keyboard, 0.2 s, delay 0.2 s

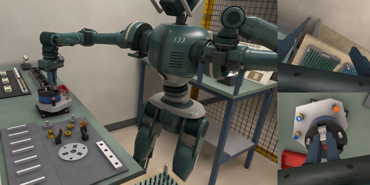R -389 391 1013, 0 100 0, -45 0 -89, 11. L 264 234 668, 0 100 0, 77 0 -64, 110. Base. Camera 536, 2 38 93, 100 -6 0

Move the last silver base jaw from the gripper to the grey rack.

R> d17 f14 s33 x11
